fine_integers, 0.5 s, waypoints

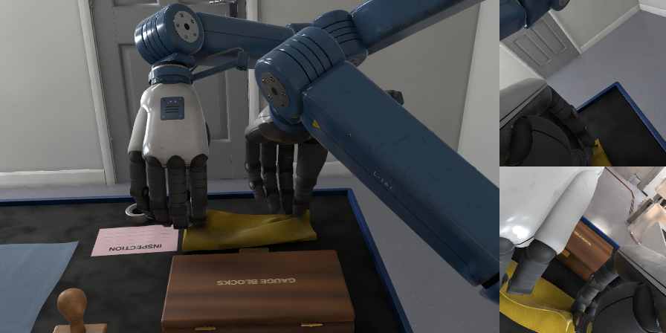R 780 150 43, 0 0 -100, -5 100 0, 0, tips 21 66 172, 30 79 178, 6 76 176, -18 75 173, -39 77 155. L 615 135 42, 0 1 -100, -4 100 1, 0, tips 21 -64 173, 30 -80 178, 6 -76 176, -18 -75 173, -39 -78 155. Camera 702 853 453, -1 -90 -43, -100 3 -2
78029,15017,4266,-851,31395,76,0,2106,6589,17215,2971,7864,17750,580,7635,17577,-1751,7464,17269,-3945,7739,15492,61548,13540,4194,589,-31408,-146,0,2053,-6369,17275,2972,-7958,17750,582,-7626,17594,-1752,-7524,17259,-3885,-7782,15512

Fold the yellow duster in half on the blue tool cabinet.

78271,15515,3113,-848,31396,77,0,2355,7439,16893,2887,6816,17334,593,7458,17494,-1753,7460,17272,-3938,7737,15494,61912,13601,3054,576,-31411,-133,0,2350,-7433,16867,2905,-6898,17335,593,-7580,17487,-1754,-7612,17263,-3879,-7780,15514
